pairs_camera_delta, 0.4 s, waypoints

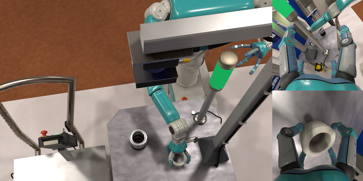R 207 330 1511, 8 77 64, -60 55 -58, 91, tips 0 -51 123, 51 0 123, 0 53 123, -51 0 123. L 500 -144 1437, -85 52 -5, -52 -82 23, 126, tips 0 73 123, 73 0 123, 0 -73 123, -73 0 123. Camera 1537, -2 -44 -90

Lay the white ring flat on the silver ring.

R: position x=-2 y=-6 z=-10 rotation rx=+0.2 ry=+0.3 rz=+0.9 grip=-18 thumb thumb_x=+0 thumb_y=+11 thumb_z=+0 index index_x=-23 index_y=+0 index_z=-2 middle middle_x=+0 middle_y=-23 middle_z=-2 ring ring_x=+24 ring_y=+0 ring_z=-2 | L: position x=+0 y=+0 z=+0
